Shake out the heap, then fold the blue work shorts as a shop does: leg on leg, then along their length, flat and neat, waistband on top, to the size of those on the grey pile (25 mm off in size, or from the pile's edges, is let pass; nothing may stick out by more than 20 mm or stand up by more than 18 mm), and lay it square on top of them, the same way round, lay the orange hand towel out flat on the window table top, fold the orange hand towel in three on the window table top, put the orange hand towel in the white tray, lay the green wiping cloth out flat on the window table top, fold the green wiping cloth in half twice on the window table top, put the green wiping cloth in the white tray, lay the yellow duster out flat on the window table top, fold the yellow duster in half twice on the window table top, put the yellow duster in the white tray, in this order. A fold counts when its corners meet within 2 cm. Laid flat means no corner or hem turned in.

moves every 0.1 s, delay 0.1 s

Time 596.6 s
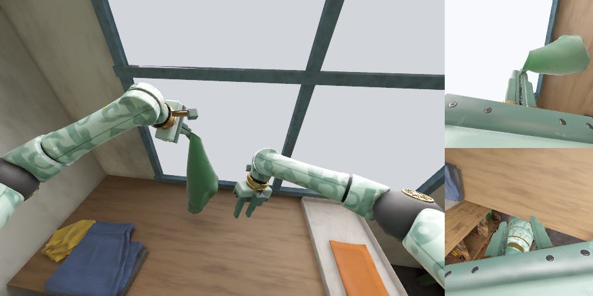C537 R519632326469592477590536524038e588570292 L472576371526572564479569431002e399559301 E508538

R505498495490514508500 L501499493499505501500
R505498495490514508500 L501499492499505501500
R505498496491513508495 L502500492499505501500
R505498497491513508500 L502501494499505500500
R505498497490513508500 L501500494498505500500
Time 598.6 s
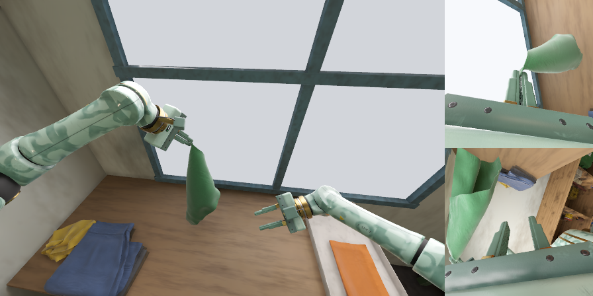C537 R531628321408538493526549417034e613585264 L476576357544578546452563439002e394557297 E508538

R507499498490513508495e502515476 L501500493499505501500
R508499499490513508500e502514475 L501500494499505501500
R508499499491514508500e501513475 L501499493499505501500
R507499499491514507500e500512475 L501499493499505501500
R507499499490513507500e499512475 L500499493499505500500
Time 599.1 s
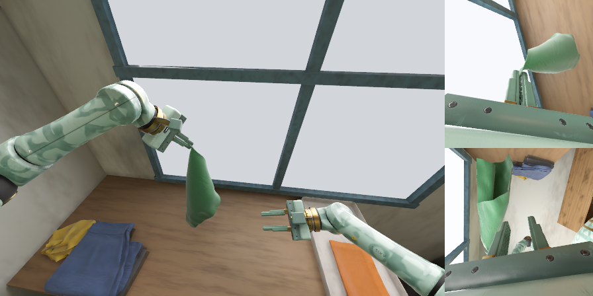C537 R535628320404525511498535406032e615593251 L476577353547579539446561442002e393557297 E508538

R508499499490513508500 L501500493499505500500
R508499499491514508500e497511475 L501500493499505501500
R508500500491514508503e494512474 L502499493499505501500
R508500499491513508500e493512475 L502499492499505501500
R507499499491513508500e494510477 L502499493499505500500
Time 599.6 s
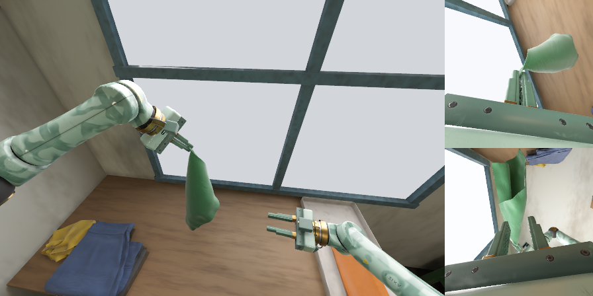C537 R539628320407516532470515406033e614599238 L477577350549580534440559446002e392557296 E508538

R506499500492511506496 L501500494499504500500
R504500500495508505500 L501500496499503500500
R503500500497504503500
hold
hold
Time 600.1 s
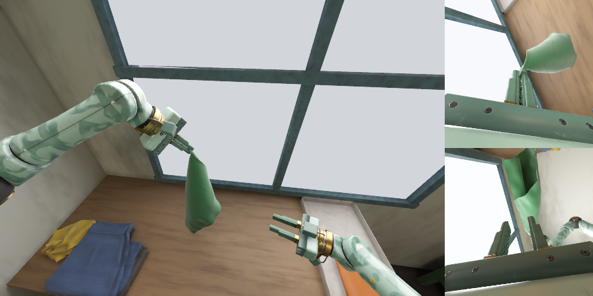C537 R542628321412511546454500411031e612601230 L478576348551581529437559449002e392557296 E508538

hold
hold
hold
hold
L500500499
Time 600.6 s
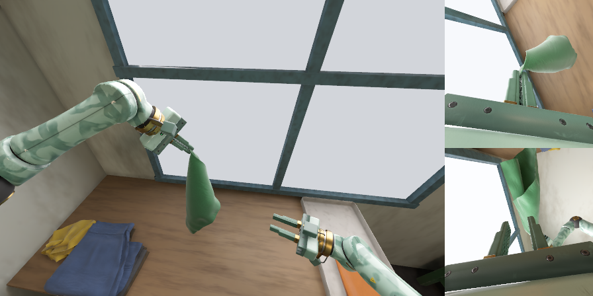C537 R543628321412511545454500411031e612601230 L478576348551581529437559449002e392557296 E508538

hold
hold
hold
hold
hold
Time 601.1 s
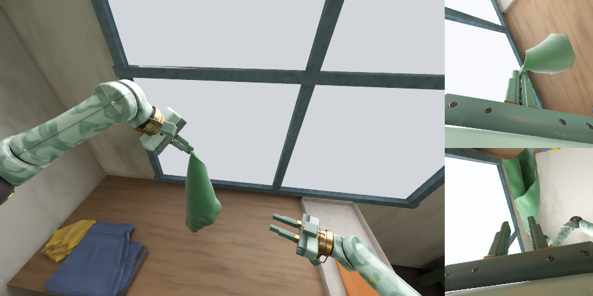C537 R543628321412511545454500411031e612601230 L478577347551581529437558449002e392557296 E508538

hold
hold
hold
hold
hold
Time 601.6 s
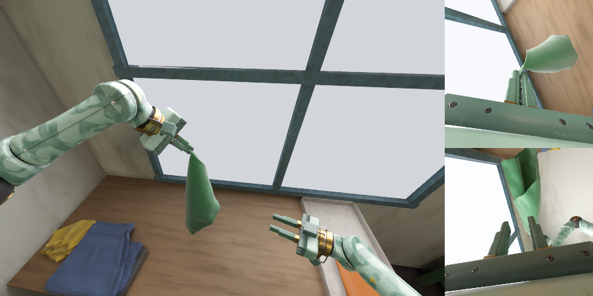C537 R543628321412511545454500411031e612601230 L478577347551581529437558449002e392557296 E508538

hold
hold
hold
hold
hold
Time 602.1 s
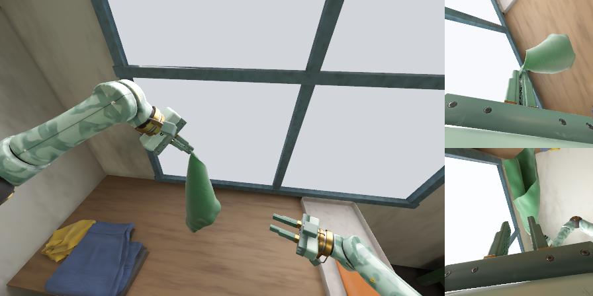C537 R543628321412511545454500411031e612601230 L478577347551581529437558449002e392557296 E508538

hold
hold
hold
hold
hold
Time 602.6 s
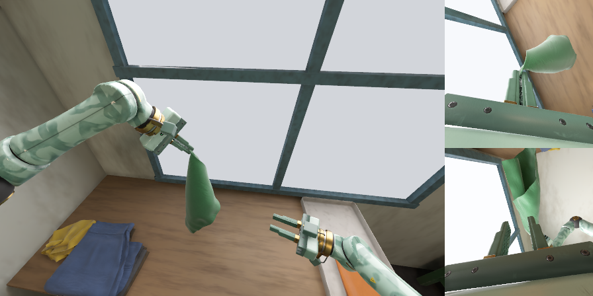C537 R543628321412511545454500411031e612601230 L478577347551581529437558449002e392557296 E508538

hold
R498498506501500501500
R496496513502499503500e485510509
R494495522503498506500
R493495529504498507500e470516525 L500500500
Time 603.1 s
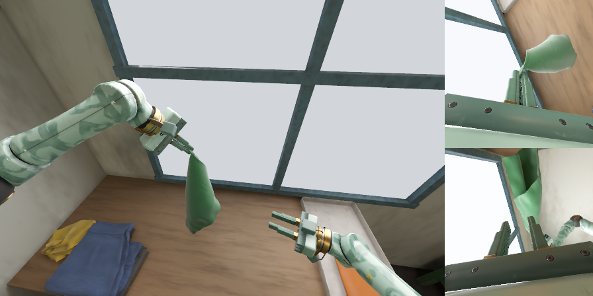C537 R542627323411509545455500411031e610603232 L478577348551581529437558449002e392557296 E508538

R492494534504498508500e464515531
R492495533504498508500e463512533
R493494527503499506500e469506528
R495495518502499504500
R497497508e488501510
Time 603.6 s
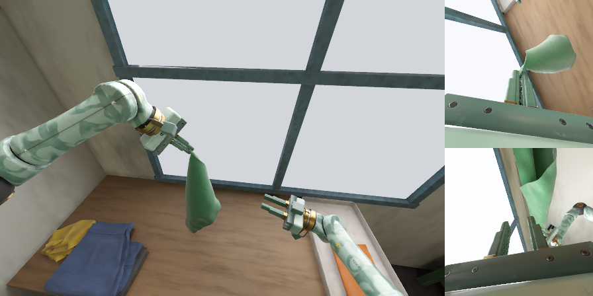C537 R538624339409493541459501409031e592609247 L478577347551581529437558449002e393557296 E508538

R499499502
hold
hold
hold
hold
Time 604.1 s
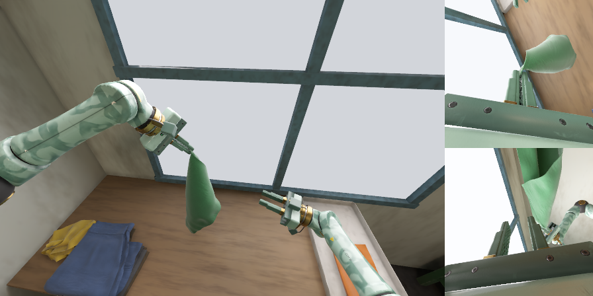C537 R537624341409491541459501409031e589610249 L478577348551581529437558449002e392557296 E508538

hold
hold
R500500499504500499500 L500499499501503501500
R500501498508501497500 L500499499503505501500
R500501498512502495500 L500499499505508501500
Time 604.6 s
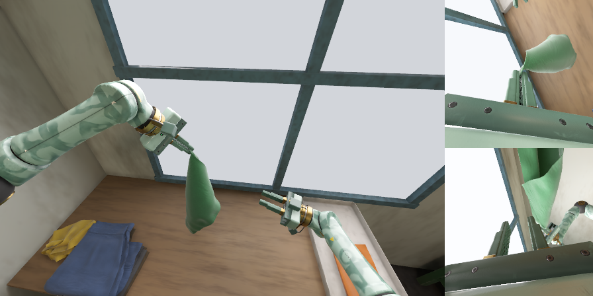C537 R537624341409491541459503409031e589610249 L478577347551581529436558451002e393557296 E508538

R499500498515502493500 L499499499506510502500
R498499498517502492500 L499499498506510502500
R498500497518502492500 L500499499506511502500
R498501497518501492500 L500499499506511502500
R499501497517501492500 L500500499506511502500
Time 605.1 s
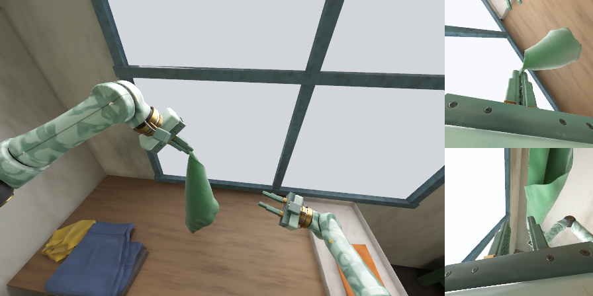C537 R536624340409491541458533415031e586611248 L478576347554580528427560469002e392558295 E508538

R499500498517502492500 L500500498506511502500
R499499497517502492500 L500499498506511502500
R499499497518502492500 L500499498506511502500
R499500498518502492500 L500500498506511502500
R498500498517502492500 L500500498506511502500
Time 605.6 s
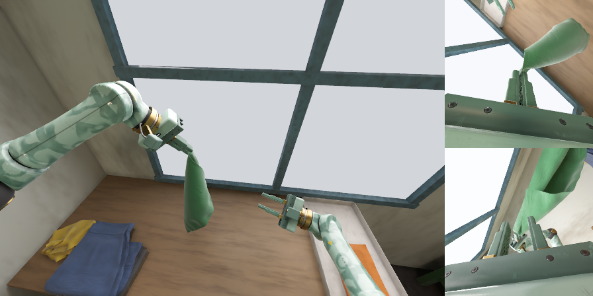C537 R536624338409491541463564433031e583613247 L478576347556579526420559491002e392559295 E508538

R499500498517502492500 L500499499506510502500
R499500498517502492500 L500499499506510502500
R499500498517501493500 L500499498506511502500
R499500498517501493500 L499500498506511502500
R499500498517502492500 L499500498506511502500
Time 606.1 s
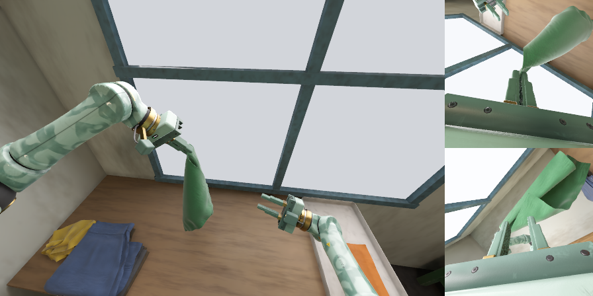C537 R535625337409490541472587459031e580614246 L478576346558578523418556514002e392560295 E508538

R498500497517502492500 L499500498506511502500
R498500497518502492500 L500499498506511502500
R498501497518502492500 L500500498506511501500
R498501497517502492500 L500500498506511501500
R498500497517501492500 L500500499506511502500
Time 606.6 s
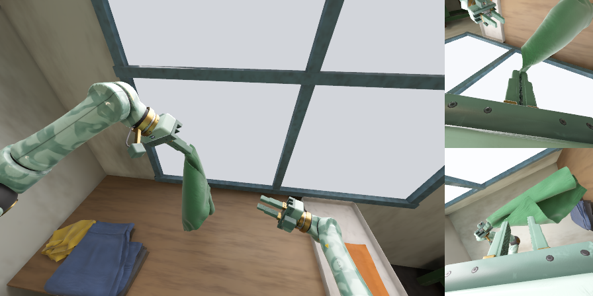C537 R534626336410490541484598491031e577615245 L478576345559578520422550537002e392562294 E508538

R499499498517500492500 L500499499506511502500
R500499498516499491500 L500499499506510502500
R499499497516498491500 L500499498506510502500
R499499497517498491500 L500499498506511502500
R499500498517499491500 L500499498506511502500
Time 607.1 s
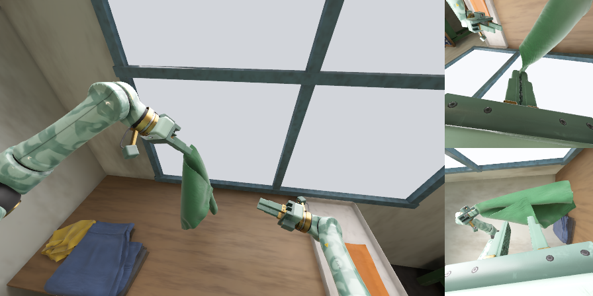C537 R533626334408491538500598522031e576615245 L478576345560578517429542557002e393563294 E508538

R498501498517499490500 L501499499506511502500
R498500497516498490500 L501499499506511502500
R498500497516498491500 L500499499506511502500
R499500497517498491500 L500500498506510502500
R498500497517498491500e495501500 L500500498506510502500
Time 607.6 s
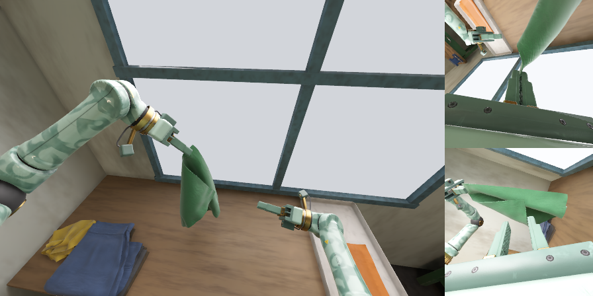C537 R533626333406496533515585551031e575615246 L478576344560579513441533574002e394563295 E508538

R499501497516499490500 L500500498506511502500
R499501497516499491500 L499500499506511502500
R499501497516498491500 L500500499506511502500
R498501498517498491500 L500500499505511502500
R498501498517498490500 L500499499505510502500
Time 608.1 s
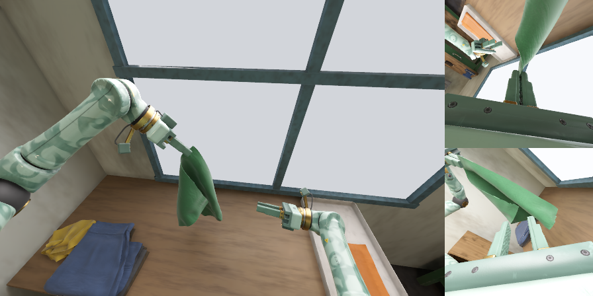C537 R532627332405502530525561575031e573615246 L478576344559580510457521588002e395564296 E508538

R498500498517499490500 L499499498506510502500
R499500498516499491500 L499499498507511502500
R499500498516498491500 L500500498506511502500
R499500498517498491500e493501499 L500500498506511502500
R499500499517498491500 L500499499506511502500
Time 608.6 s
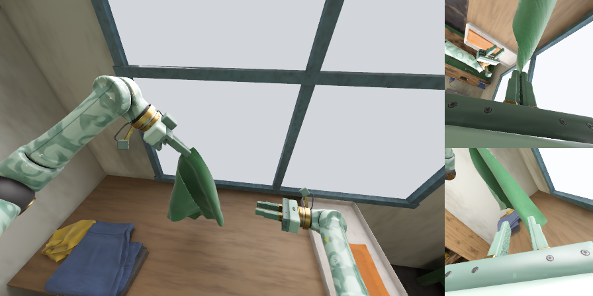C537 R531628331405510529531530590031e572615245 L478576343558581507474510596002e397564297 E508538

R499500499516499491500 L500500499505510502500
R499499499513499492500 L500500499504508502500
R499499498509499495500 L500500499504506501500
hold
R500500499501500499500
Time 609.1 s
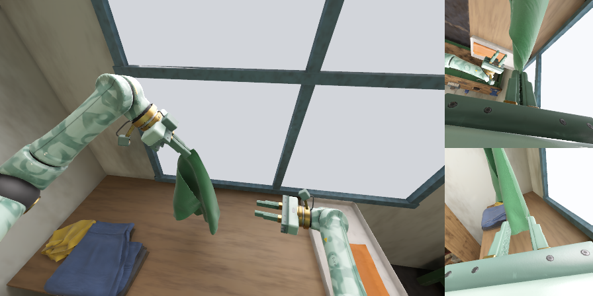C537 R531628331406515530531501595031e569616244 L478576343556583505491501600002e398565298 E508538

hold
hold
hold
hold
hold
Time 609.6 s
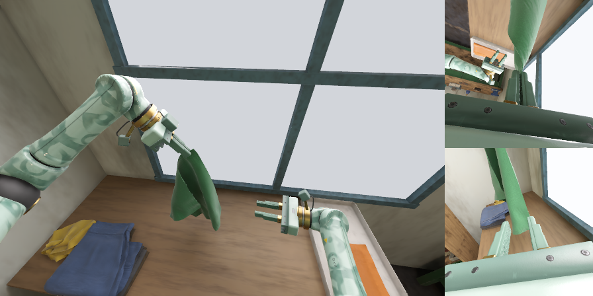C537 R531628331406516530531500595031e569616243 L478576343556582505491500600002e398565298 E508538

hold
L500499499500501500500
hold
hold
hold
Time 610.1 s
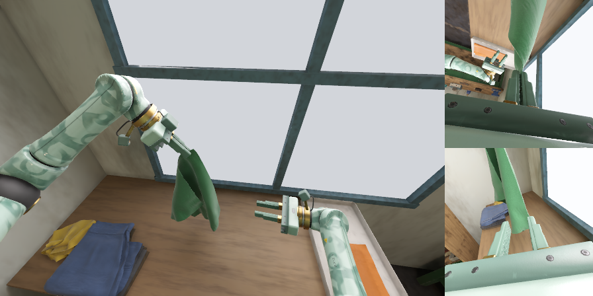C537 R531628331406516530531500595031e569616243 L478576343556583504492500600002e398565298 E508538

hold
hold
L500500500
hold
hold
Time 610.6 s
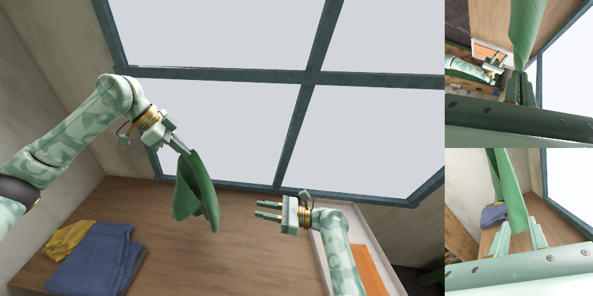C537 R531628331406516530531500595031e569616243 L478576343556582504492500600002e398565298 E508538

hold
hold
hold
hold
hold
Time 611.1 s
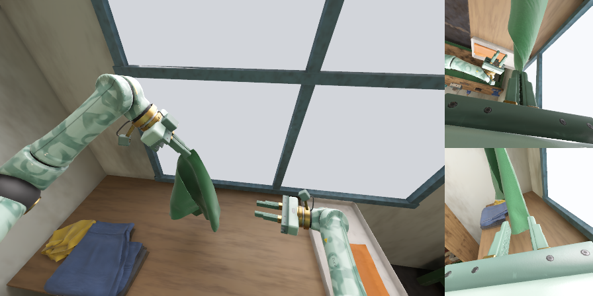C537 R531628331406516530531500595031e569616243 L478576343556582504492500600002e398565298 E508538

hold
hold
hold
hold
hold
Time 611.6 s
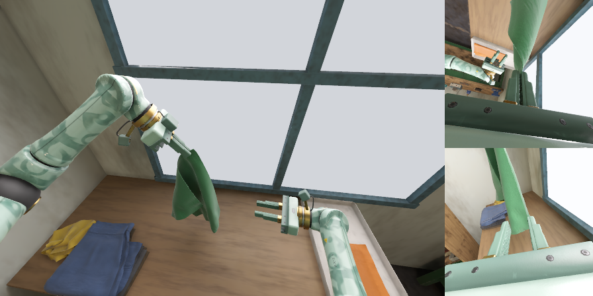C537 R531628331406516530531500595031e569616243 L478576343556582504492500600002e398565298 E508538

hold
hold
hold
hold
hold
